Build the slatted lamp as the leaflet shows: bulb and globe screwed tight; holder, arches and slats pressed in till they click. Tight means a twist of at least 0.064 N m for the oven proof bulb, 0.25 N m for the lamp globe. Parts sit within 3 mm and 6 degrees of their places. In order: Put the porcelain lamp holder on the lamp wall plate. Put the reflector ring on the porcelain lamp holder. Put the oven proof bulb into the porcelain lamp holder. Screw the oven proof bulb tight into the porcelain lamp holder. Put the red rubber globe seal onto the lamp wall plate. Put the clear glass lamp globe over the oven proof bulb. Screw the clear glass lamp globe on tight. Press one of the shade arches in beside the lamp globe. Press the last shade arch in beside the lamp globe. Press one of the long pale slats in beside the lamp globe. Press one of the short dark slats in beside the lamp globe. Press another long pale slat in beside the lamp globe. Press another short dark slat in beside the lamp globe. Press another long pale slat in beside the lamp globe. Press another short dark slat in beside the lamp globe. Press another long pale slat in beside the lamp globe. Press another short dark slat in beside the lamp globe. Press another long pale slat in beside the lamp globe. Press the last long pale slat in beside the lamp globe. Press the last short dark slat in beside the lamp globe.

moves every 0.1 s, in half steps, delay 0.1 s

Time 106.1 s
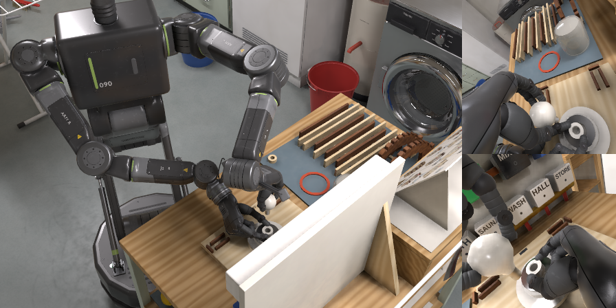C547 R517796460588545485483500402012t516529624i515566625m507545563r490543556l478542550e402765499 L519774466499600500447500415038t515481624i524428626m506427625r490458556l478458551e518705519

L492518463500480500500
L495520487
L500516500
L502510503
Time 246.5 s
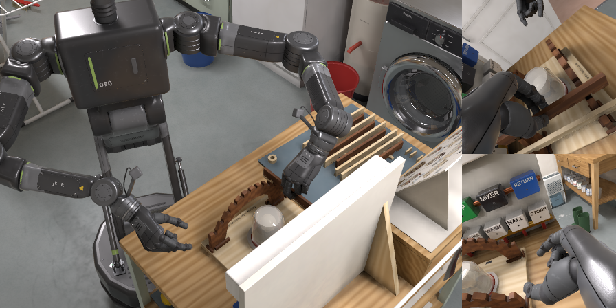C547 R466773440580557518522500402030t515516624i515578626m507544574r490540566l479539560e345736471 L536774475498600498574503567003t515462624i523444626m506444625r490458556l478459551e545727566

L497504499494502506500
L498506501494502506500
L499510503
L499510503
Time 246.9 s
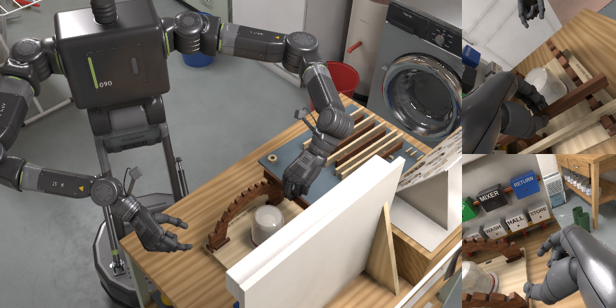C547 R466773440580557518522500402030t515516624i515578626m507544574r490540566l479539560e345736471 L536775475494600495575507566003t515462624i523444626m506444625r490458556l478459551e545728566

L497510502
L498508501
L498510501
L498510501
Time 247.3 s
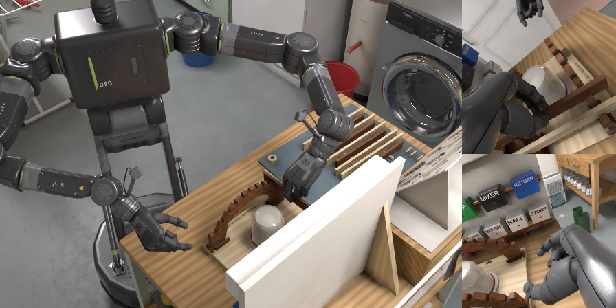C547 R466773440580557518522500402030t515516624i515578626m507544574r490540566l479539560e345736471 L536778475494600495575507566003t515462624i523444626m506444625r490458556l478459551e544729567

L498510501
L497508502
L497510502
L497510502500500500500
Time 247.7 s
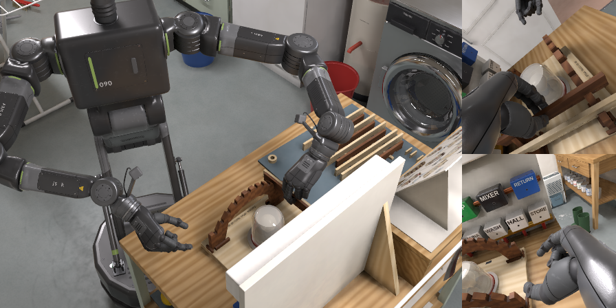C547 R466773440580557518522500402030t515516624i515578626m507544574r490540566l479539560e345736471 L537779475494600495575508566003t515462624i523445625m506444625r490458556l478459551e544729566

L498498501
hold
hold
L497498502
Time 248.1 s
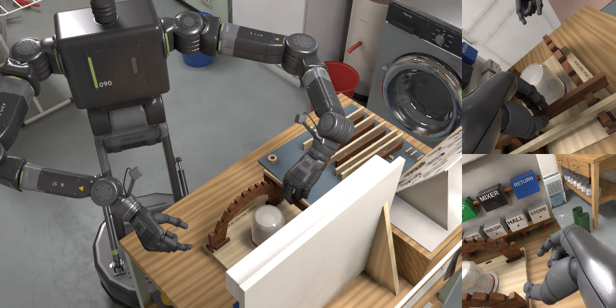C547 R466773440580557518522500402030t515516624i515578626m507544574r490540566l479539560e345736471 L537779475494600495575508566003t515462624i523445625m506444625r490458556l478459551e544729566

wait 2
Lt501483494i498509497
L498496501t500492498i499504499m500504498
L498494501t500501500i500499500m500499500
L499490503
L503470512498494501500t500501500i500498500m500498500
L511452526497488499500t500502500i500498500m500498500
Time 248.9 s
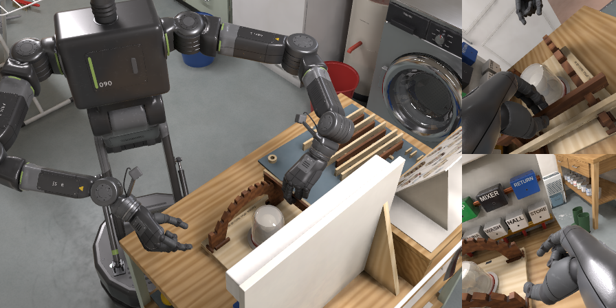C547 R466773440580557518522500402030t515516624i515578626m507544574r490540566l479539560e345736471 L537779475494600495575508566006t515464625i523443626m506443626r490458556l478459551e544729566

L525462553497476499500t500504499i500497499m500497499
L535486575496464500500t500505500i500496500m500496500r500500503l500501502
L540508590494458501500i500497500r500501504l500502505
L541512592494458501500r500502507l500501504
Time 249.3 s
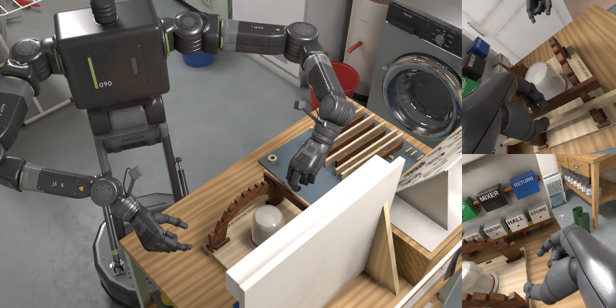C547 R466773440580557518522500402030t515516624i515578626m507544574r490540566l479539560e345736471 L541773483495600492564509576013t515467624i523439625m506439625r490458557l478459552e546725579

L537512590494458501500r500500504
L537510590494458501500r500500503l501500502
L536510592496458500500m501500500r500500502
L536510595496458500500l500500502
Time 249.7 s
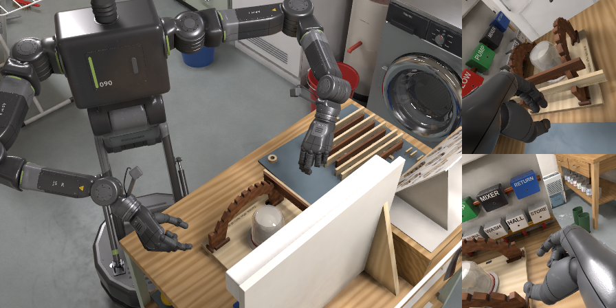C547 R466773440580557518522500402030t515516624i515578626m507544574r490540566l479539560e345736471 L550776501497599487540513591017t514469625i523438626m506437626r490459563l478460556e543717602

L537510597496458500500r500500502l500500502e458456590
L539508596494458501500r500500502
L538508594494458501500
L534508592496458500500r500501501l500501501
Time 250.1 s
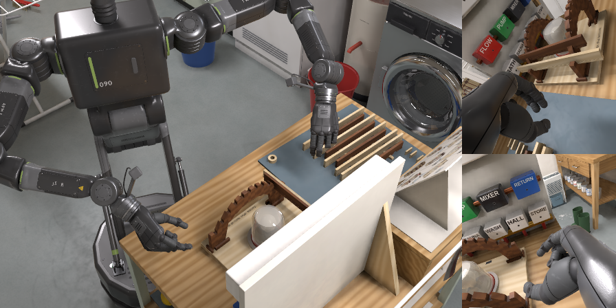C547 R466773440580557518522500402030t515516624i515578626m507544574r490540566l479539560e345736471 L558778520501599483512517598017t514469625i523438626m507437626r490459565l478460559e536708619

L533510590496458500500
L533512587496458500500
L536514588494456501500
L534516589496458500500l501500500
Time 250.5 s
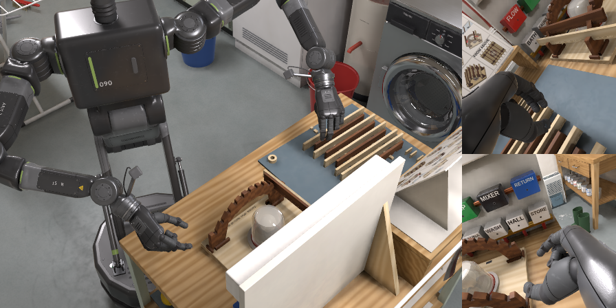C547 R466773440580557518522500402030t515516624i515578626m507544574r490540566l479539560e345736471 L565780537506598480484520597017t514469625i523438626m507437626r490460566l478461560e527703631

L534514589495458499500
L536516588496458500500
L540526586496458500500
L539540581496462500500
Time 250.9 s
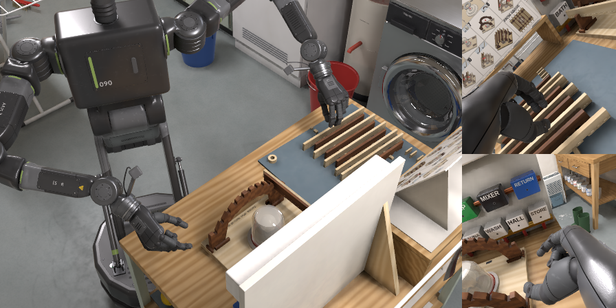C547 R466773440580557518522500402030t515516624i515578626m507544574r490540566l479539560e345736471 L573784555512597479456524587017t514469625i523438626m507437626r490460566l479461560e518701639

L528552558497474499500
L514556531500486500500
L503540510
hold
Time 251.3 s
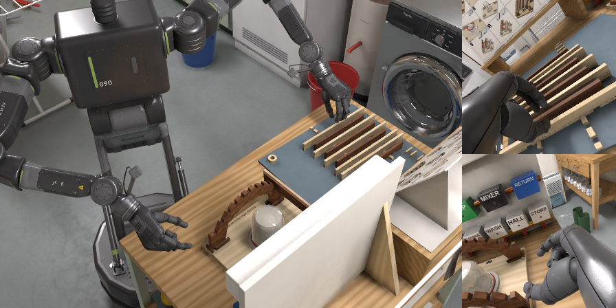C547 R466773440580557518522500402030t515516624i515578626m507544574r490540566l479539560e345736471 L579793568515597479441526576017t514469625i523438626m507437626r490460566l479461560e515708643

hold
hold
L496498498
L496502498t501498500i500501500m500502500
